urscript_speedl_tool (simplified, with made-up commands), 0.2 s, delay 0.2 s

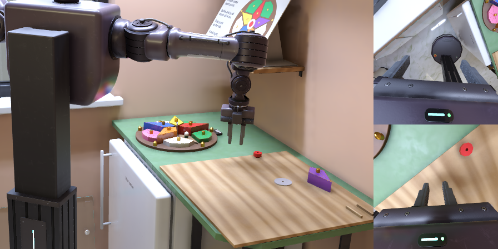R 200 666 1845, 1 100 6, 99 0 -14, 28. L -458 339 2001, 0 100 0, 96 0 -27, 110. Base. Camera 755, 2 32 95, 100 -5 0

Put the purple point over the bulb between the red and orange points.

right: speedl(in_tool([-0.112, 0.211, -0.012, -0.03, 0.02, 0.14]), a=5)
right: rq_move(190)
left: speedl(in_tool([0.000, 0.000, 0.000, 0.00, 0.00, 0.00]), a=5)
left: rq_move(0)
set_base([0.000, 0.000, 0.00])
